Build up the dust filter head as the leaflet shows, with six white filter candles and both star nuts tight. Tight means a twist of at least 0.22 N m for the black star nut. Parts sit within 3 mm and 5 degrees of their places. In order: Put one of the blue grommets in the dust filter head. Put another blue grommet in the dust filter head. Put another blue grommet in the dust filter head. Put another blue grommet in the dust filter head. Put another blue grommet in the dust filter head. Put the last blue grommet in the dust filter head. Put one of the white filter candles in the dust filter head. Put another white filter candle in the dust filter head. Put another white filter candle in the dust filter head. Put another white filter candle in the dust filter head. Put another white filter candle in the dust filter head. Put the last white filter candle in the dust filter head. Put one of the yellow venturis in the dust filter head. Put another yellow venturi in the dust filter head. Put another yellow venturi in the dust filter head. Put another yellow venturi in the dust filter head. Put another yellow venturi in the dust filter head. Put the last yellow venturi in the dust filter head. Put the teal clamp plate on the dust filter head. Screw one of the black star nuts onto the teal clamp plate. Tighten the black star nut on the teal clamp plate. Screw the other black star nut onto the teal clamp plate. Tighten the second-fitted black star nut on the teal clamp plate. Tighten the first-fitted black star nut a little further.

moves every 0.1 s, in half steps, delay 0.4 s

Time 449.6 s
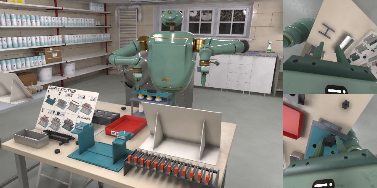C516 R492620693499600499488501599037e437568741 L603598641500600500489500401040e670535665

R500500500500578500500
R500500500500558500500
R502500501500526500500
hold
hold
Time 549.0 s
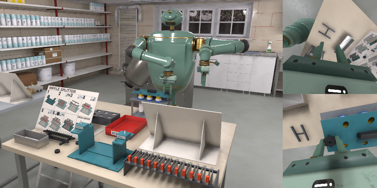C516 R547620666500600500407500537036e482548694 L603598641500600500489500401040e670535665

R502500501500508500500
hold
hold
R500500500500504500514
hold
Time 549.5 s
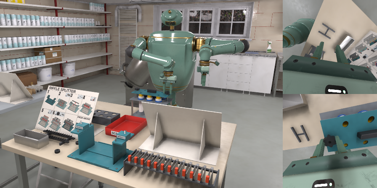C516 R547620666500600500408500539036e482548694 L603598641500600500489500401040e670535665

hold
hold
hold
hold
R499490502
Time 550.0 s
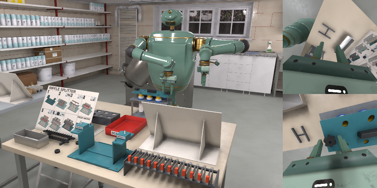C516 R547620666500600500409500541050e482548694 L603598641500600500489500401040e670535665

R499480502
R502472501
R499464502
R486458507
R473460514500498500500
R458474520500492500500
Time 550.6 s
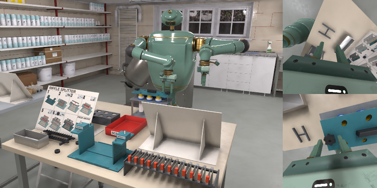C516 R547617666500600500409500542050e482547694 L603598640500600500489500401040e670535665

R446490525500488500500
R443498528500488500500
R445500529503488500500
R446500528503488500500
R444498527500488500500
